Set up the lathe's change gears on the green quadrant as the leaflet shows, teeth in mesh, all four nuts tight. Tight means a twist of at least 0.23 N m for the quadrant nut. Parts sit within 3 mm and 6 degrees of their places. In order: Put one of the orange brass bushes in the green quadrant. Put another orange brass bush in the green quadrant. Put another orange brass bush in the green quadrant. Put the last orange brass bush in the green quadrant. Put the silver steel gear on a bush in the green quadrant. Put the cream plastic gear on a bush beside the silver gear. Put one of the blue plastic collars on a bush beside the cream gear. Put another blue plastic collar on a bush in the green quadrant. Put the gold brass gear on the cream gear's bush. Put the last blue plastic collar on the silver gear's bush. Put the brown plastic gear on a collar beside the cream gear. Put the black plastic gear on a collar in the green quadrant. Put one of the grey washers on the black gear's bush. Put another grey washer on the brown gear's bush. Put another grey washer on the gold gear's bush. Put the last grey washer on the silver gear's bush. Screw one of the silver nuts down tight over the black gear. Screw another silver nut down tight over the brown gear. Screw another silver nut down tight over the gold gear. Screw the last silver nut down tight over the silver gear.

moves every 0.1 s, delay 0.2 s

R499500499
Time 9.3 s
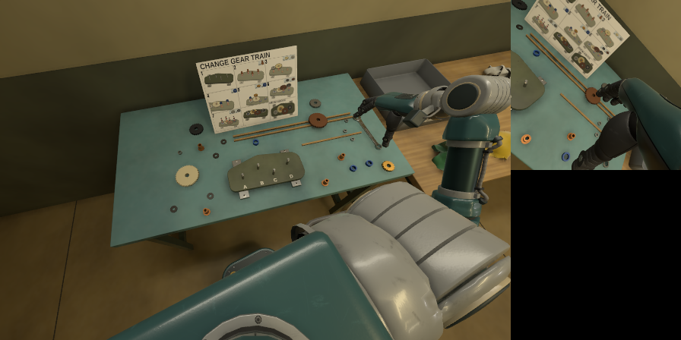C563 R580614338500600500457500590096t515488623i521606624m504606625r487607622l472604602e592613251

hold
Ri501500500r500489501l500498501
Ri502500500m501500500r500458494l502476507
Rm502500500r502437467l506446496
Rr503451448l507440468
Ri501500500l505464455
Rl501491466
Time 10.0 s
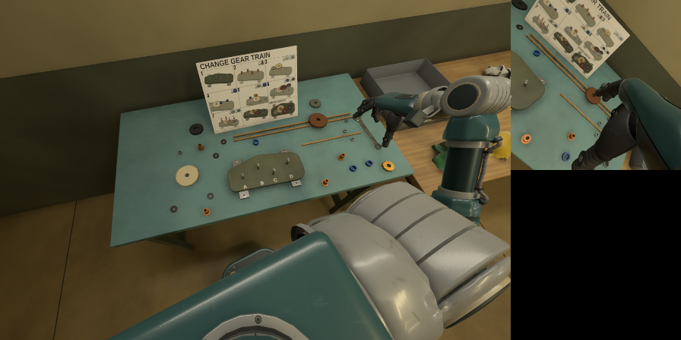C563 R580614338500600500457500590096t515488623i523605624m505606625r489548601l476560605e592613251

Rl500501485
Rr500501495
R498499500l500500497
R497500500
R495501501499499499500
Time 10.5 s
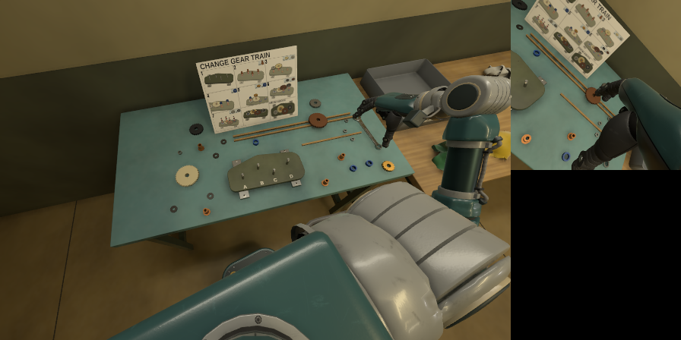C563 R580614338500600500457500590096t515488623i524605624m506606625r490539569l479539561e592613251

R491502503498499498500
R488503504497499497500
R485505505497498497500e500499511
R483505505497497496500e500500513
R480506506496498495500e501498515
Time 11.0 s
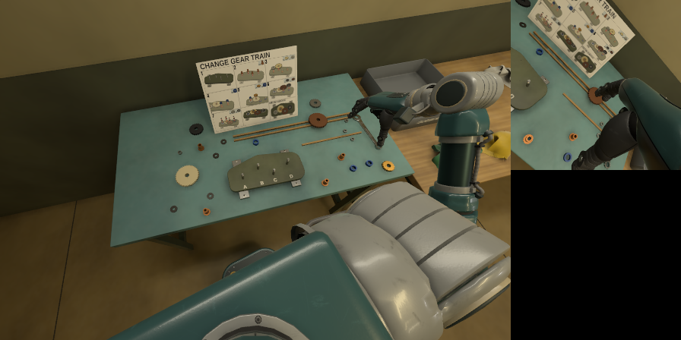C563 R576615339503600497456504589096t515488623i524605624m506606625r490540566l478539559e593612253

R478507506495498494500e502496516
R477507506496497493500e502495517
R476508504496497492500e503495518
R475508503496498491500e503494519
R475508503496498490500e502493520
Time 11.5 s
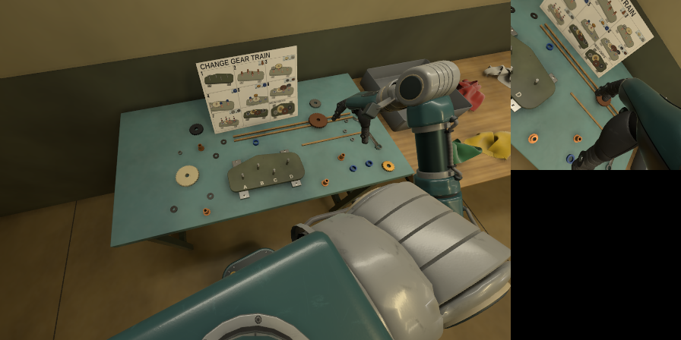C563 R567619342514598489452516586096t515488623i524605624m506606625r490540566l478539559e593611261

R476508502497498489500e502491521
R477508502498498488500
R478507502500499487500
R479506503503500488500e504486521
R479505506506500489500e505483521
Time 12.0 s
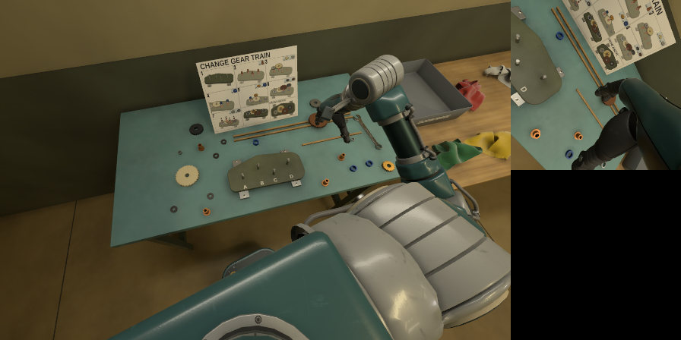C563 R555623344534593484454531584096t515488623i524605624m506606625r490540566l478539559e595606272

R479503510509500491500e506480522
R478502514512501494500e507476522
R478502517515501497500e508473520
R479502519516500501500e509469518
R480502519517499504500e511465516
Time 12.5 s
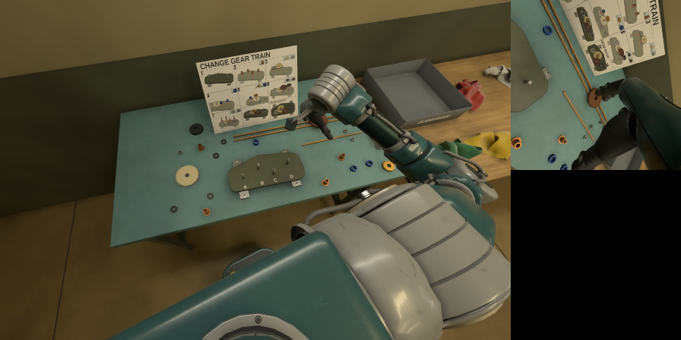C563 R545625350549587497461525588096t515488623i524605624m506606625r490540566l478539559e598597285

R482503517516499506500e512462514
R485504513515498507500e511460512
R491506509512497508500e511458508
R497508504509496509500e512457503
R503509500507496509500e511456500
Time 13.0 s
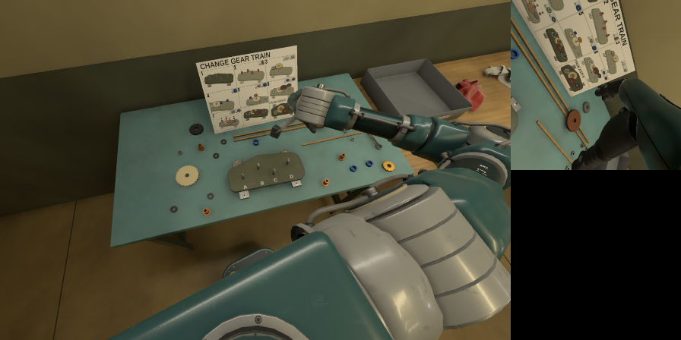C563 R536627360542588523458497591096t515488623i524605624m506606625r490540566l478539559e602580294

R508511496504497509500e511457497
R513512492502498509500e509461494
R517512488499499509500
R521512484497499508500
R524512481496500508500e508466486
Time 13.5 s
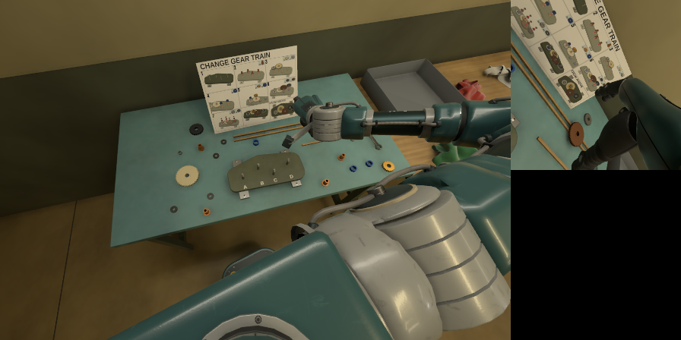C563 R540633360527591532456482588096t515488623i524605624m506606625r490540566l478539559e607560294

R526512479494502508500e507471484
R527510477493503508500e506475482
R528510474492504507500e505476482
R527509473492505506500e504478483
R525507472492505506500e503480483
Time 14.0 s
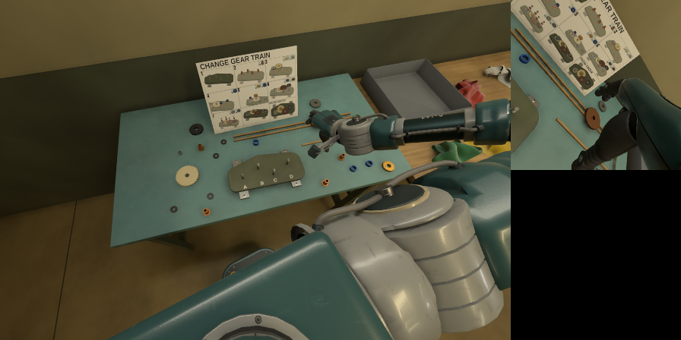C563 R551639351515596524459484590096t515488623i524605624m506606625r490540566l478539559e610544287

R523506473492505506500e503483482
R520505475493505505500
R518505477493505504500
R515504479494505504500
R512503482495504504500
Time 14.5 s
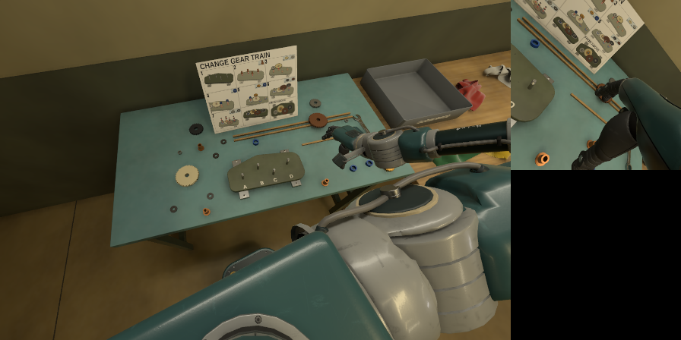C563 R565643336505600508470494595096t515488623i524605624m506606625r490540566l478539559e612534278

R508502486496503503500
R506501490497502501500
R503500493498502501500
hold
R499500499500500500500
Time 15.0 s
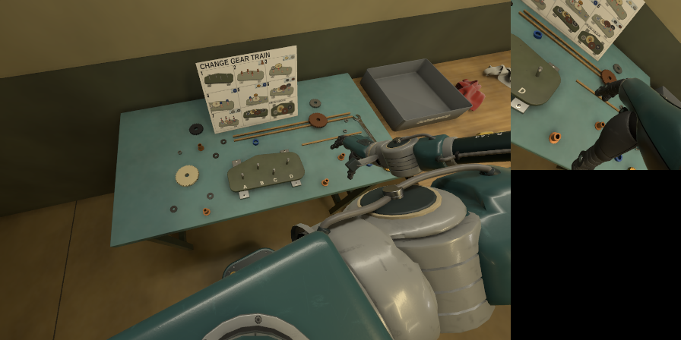C563 R570645328500600500476500597096t515488623i524605624m506606625r490540566l478539559e612530273

R499500500
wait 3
R498499499
hold
R498499499
hold
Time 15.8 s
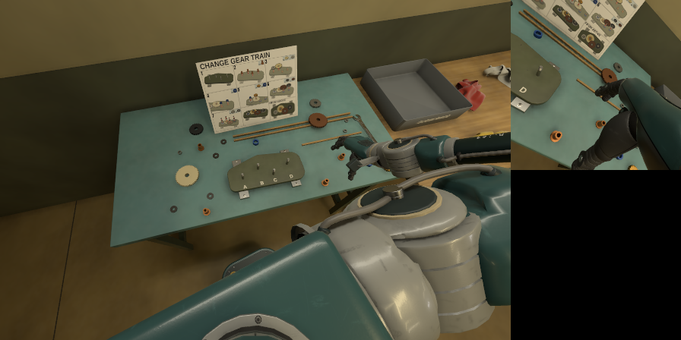C563 R570645328500600500476500597096t515488623i524605624m506606625r490540566l478539559e612529272

hold
R500512500t500502501i500495501m500498500
R501527500t500507501i500489501m500492500
R502541500t500511501i500486501m500488500
R502547500t500513501i500488500m500488500
R502549500t500512500i500489500m500488500
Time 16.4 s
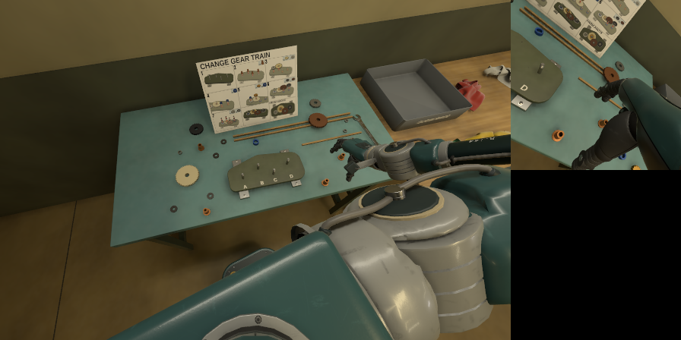C563 R570650328500600500476500597095t515491624i524599625m506603625r490540566l478539559e613534275

R502546500t500511500i500489500m500488500
R501538500t500512500i500489500m500488500
R500529500t500512500i500488500m501488500
R499516499t500510500i500495500m501488500
Rt500510500i500494500m500495500
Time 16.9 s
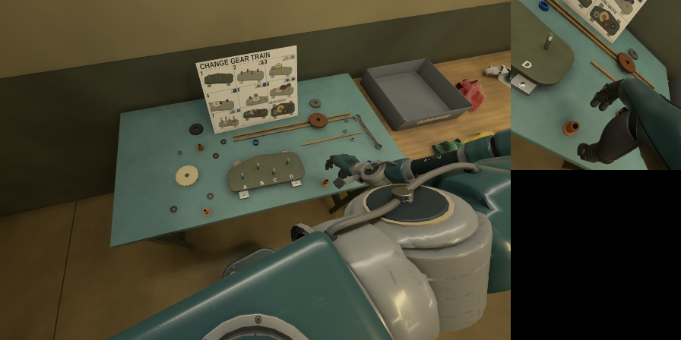C563 R572674328500600500476500597056t515510625i524579626m506583625r490540566l478539559e610552286

Rt500503500m500495500
Rt500503500
Rt500503499i500497499m500497499
Rt501512497i499494498m500494498r500501498l501501498
R497504499t500504500i500494500m500495500r500501500l501500500
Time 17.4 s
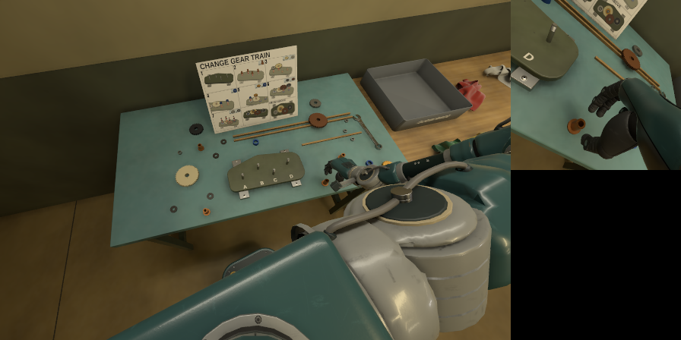C563 R572678328500600500476500597033t515522625i524570626m507571625r490540566l478539559e609555289

R494512499t500507501i500491501m500491501r500500501l500500501
R493517499t499497501i500502501m500501501l500500501
R494517500t500506499i500498499m500497499r500500499l500500499
R497513500t500503500i500497500m500496500r499500500l501500500
Rm500496500l500500501
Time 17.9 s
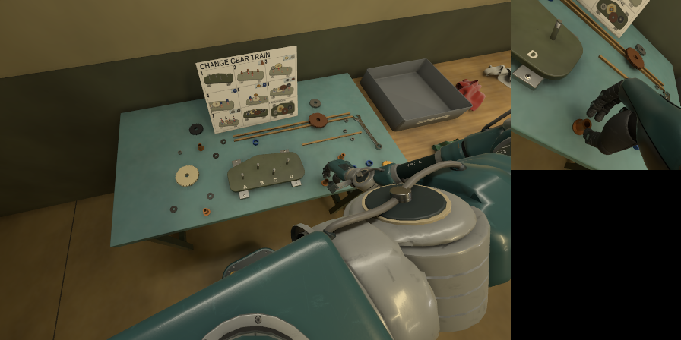C563 R570682328500600500476500597017t515530624i523562626m507563625r490540566l479539559e607559292

Rt500499500i500501500m500501500l500500501
R499499498t500504499i500500499m500500499r500500499l500500499
Rt501509497i499497498m499497498r501500497l501500497
Rt501512496i499494498m499494498
Rt501510497m500494498r500500497l501501497
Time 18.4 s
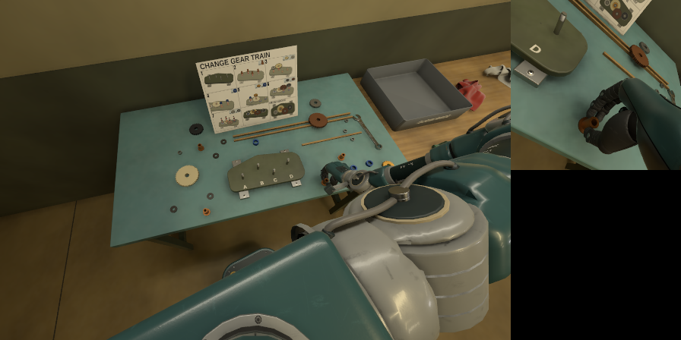C563 R570686328500600500476500597014t515532624i524561625m507561625r489540566l479539559e606562294

Ri499494498r500500497
Rr500500497l500500498
Rt500509497r500500497l500500498
Rr500500497l500500498
R499496499
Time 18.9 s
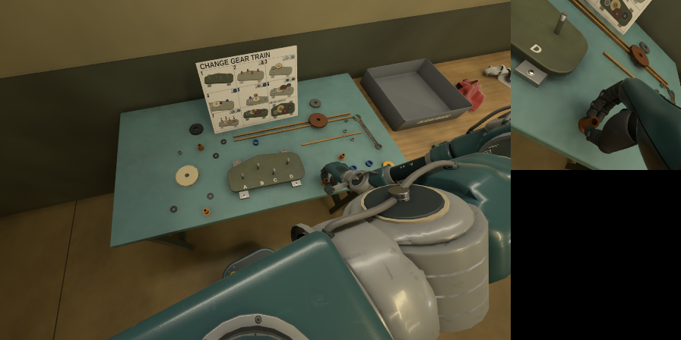C563 R570686328500600500476500597010t516535623i523560625m507560624r490540561l479540555e606562294

R499491499r500501498l500501498
R497483500
R494476502
R485472507502501500500r499501499l500501499
R474471513504503501500
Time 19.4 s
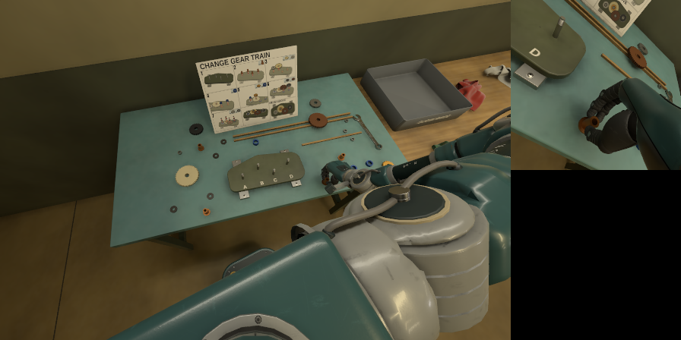C563 R569682328500600500476500597010t515534623i523560625m507560624r491541558l479541552e607559292

R464473520506503502500
R460476524507504502500r500501499
R458480525507504502500
R458483524507504501500
R463488521505503501500
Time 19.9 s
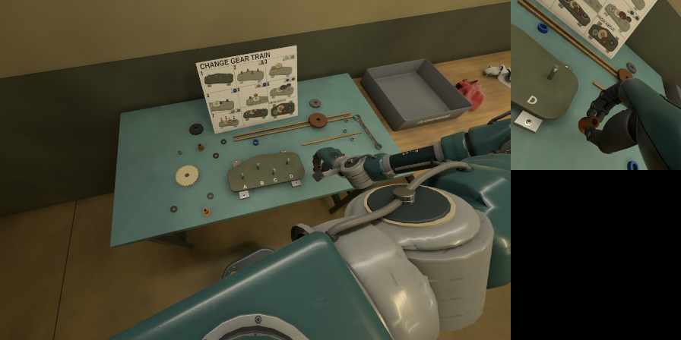C563 R556669337498600508481492598010t515534623i523560625m507560624r490542557l478542551e608557291

R471496516503501501500
R482501509
R491501503501500500500
hold
hold
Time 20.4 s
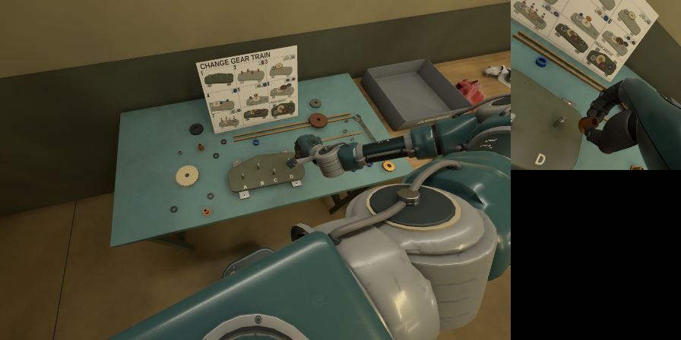C563 R539664347497599515485485598010t515534623i523560625m507560624r490542556l478542551e603564298

hold
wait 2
R500500498
hold
hold
R500499499
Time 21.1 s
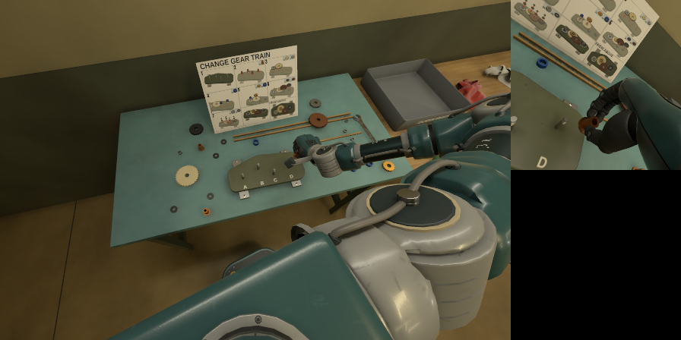C563 R539665347497599515485484598010t515534623i523560625m507560624r490542556l478542551e603564299

hold
R498499499
R490500497
R482501496501500499500
R480503495
R484504496e491507510
R492503497
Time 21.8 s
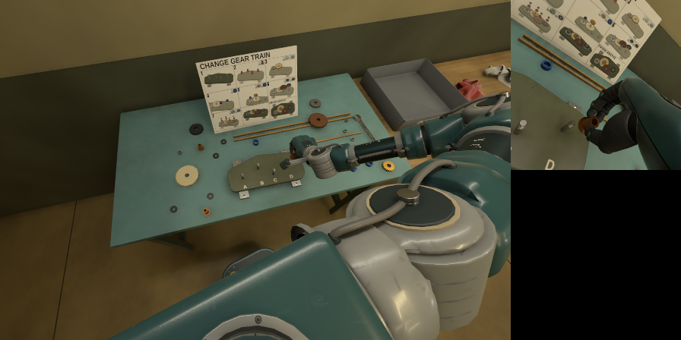C563 R534665346498599516485484597010t515534623i523560625m507560624r490542556l478542551e601566301

hold
hold
hold
R499499499
R498501498
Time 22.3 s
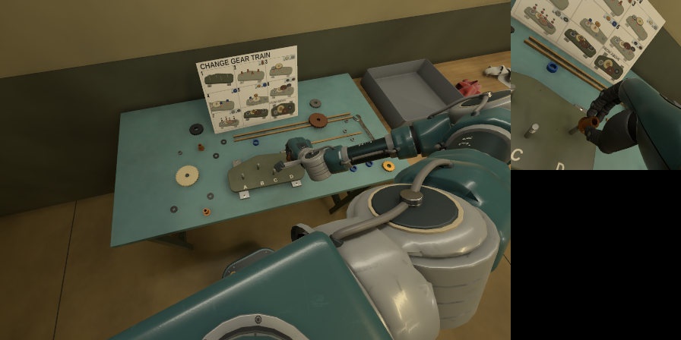C563 R532667345498599516485484597010t515534623i523560625m507560624r490542556l478542551e598569303

R498503498501501500500
R498504498
R499503499
R499502499
hold
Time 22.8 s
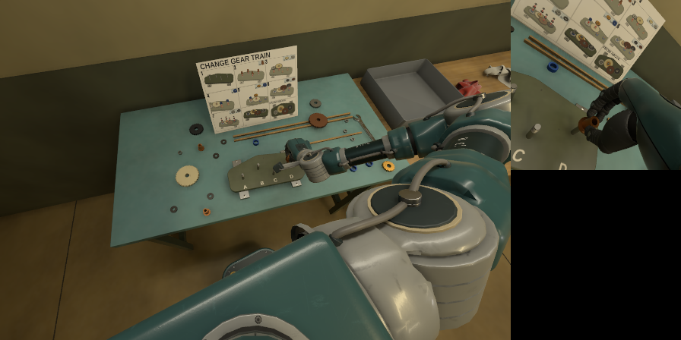C563 R531668345498599517486483597010t515534623i523560625m507560624r490542556l478542551e598570304

R499501498
R500501499
R500501500
R499500500t500509497i500495499m499494498r500501499
R499500500
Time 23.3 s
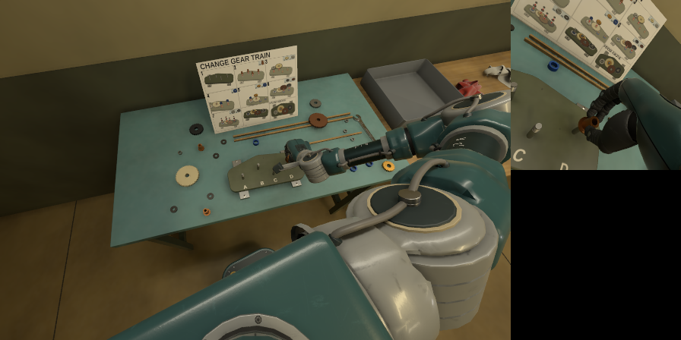C563 R531669346498599517486483597010t515534623i523560625m507560624r490542556l478542551e597571304

R499500501499500499500
R499501502496500499500
R499500502493500499500
R500500502491500499500
R499500501491500498500
